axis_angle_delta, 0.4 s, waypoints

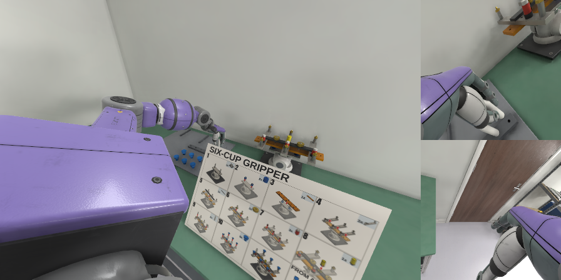R 380 -438 476, 0 0 -100, 98 -18 0, 96, tips 15 -12 123, 21 106 124, 4 106 125, -13 107 122. L 450 620 101, 3 1 -100, -95 -31 -3, 6, tips 15 -36 124, 23 -58 125, 6 -57 125, -10 -42 57. Base. Head 63 32. Camera 127 80 516, 39 76 -52, 89 -45 0

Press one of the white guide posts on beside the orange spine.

right position: 0.0 0.0 0.0; rotation: 0.07 0.09 0.99 0.5; thumb: 0.0 0.0 0.0
left position: 5.3 -2.7 4.0; rotation: -0.16 -0.68 0.71 0.3; gripper: 0.0; thumb: 0.1 -1.0 -0.3; index: -0.1 0.5 -0.2; middle: 0.0 0.4 -0.2; ring: 0.0 0.0 0.0
base: 0.0 0.0 0.0
head: -0.1 0.0
